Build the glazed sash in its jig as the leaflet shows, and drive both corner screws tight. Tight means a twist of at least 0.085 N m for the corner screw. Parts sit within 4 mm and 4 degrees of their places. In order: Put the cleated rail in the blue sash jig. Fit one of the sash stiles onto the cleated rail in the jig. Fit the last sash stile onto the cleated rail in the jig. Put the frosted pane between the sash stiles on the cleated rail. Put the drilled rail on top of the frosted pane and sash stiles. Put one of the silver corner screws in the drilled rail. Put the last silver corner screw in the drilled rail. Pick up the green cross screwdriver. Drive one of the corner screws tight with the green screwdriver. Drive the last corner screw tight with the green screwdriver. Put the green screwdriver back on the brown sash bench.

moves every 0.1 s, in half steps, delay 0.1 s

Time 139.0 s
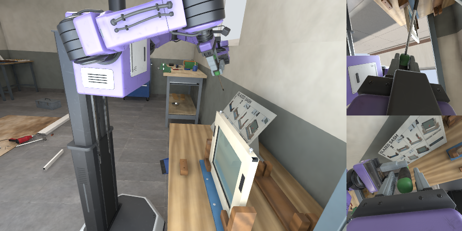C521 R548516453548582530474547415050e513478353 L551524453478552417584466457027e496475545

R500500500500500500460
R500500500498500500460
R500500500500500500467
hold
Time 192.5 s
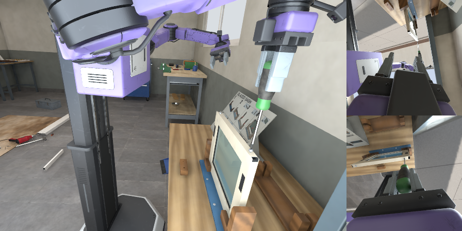C521 R551516337501600500507500400030e480490302 L555516466478552417584467457055e492475548

R498512501500588500500
R498510500500630500500e490480498
R500510498502652500500e488480497
R500510498502660500500e492476500
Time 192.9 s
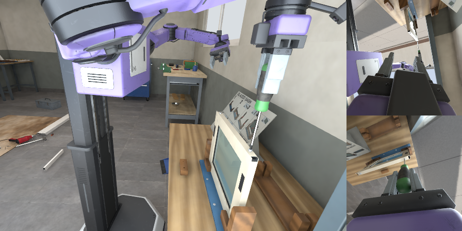C521 R550517337502600500479500402030e478488301 L554516466478552417584466457055e492475548

R500510498502664500500e490476500
R500510498501664502500e493472502
R500510498501664502500e491472502
R500510498501664502500e491474502
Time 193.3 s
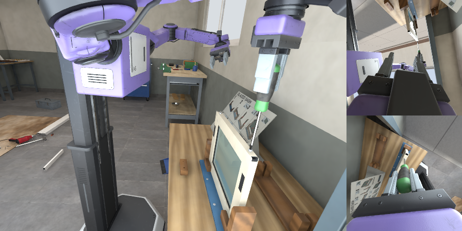C521 R550517338502600499415501448030e477484301 L554516466478552417584467457055e492475548

R500510498502666500500
R500510500502666500500
R502510500501666502500
R502510500501664502500e496470507
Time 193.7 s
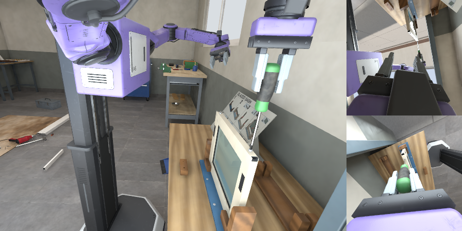C521 R549517338501600498404502528030e476480302 L554516466478552417584467457055e492475548

R502510500501664502500e498474508
R502510499502664500500
R502510499502666500500
R502510499502666500500e493468511
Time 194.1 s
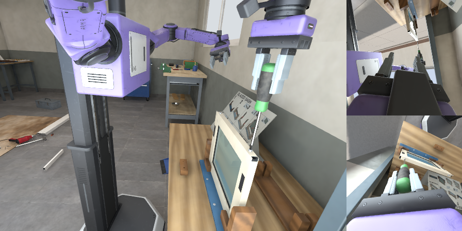C521 R550517339499600498456501590030e475475303 L555516466478552417584467457055e492475548

R502510499502666500500e493468511
R503510497502666500500e493468511
R503508497500666500500e491466512
R501508496500666500500e490464514
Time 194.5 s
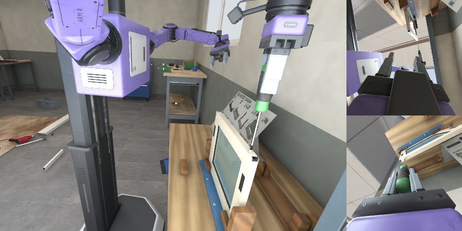C521 R550517339499600500537501593030e474470305 L554516466478552417584467457055e492475548

R501508496500666500500e488462516
R499510496500664500500e488462516
R499508496500656500500e488464516
Re491474512
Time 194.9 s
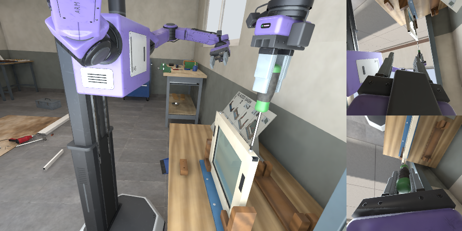C521 R551517338499600501594500535030e473464307 L554516466478552417584467457055e492475548

R499504496500550500500
R501494496500498502500
R503486497498460501500
R503484497498422500500e508514494
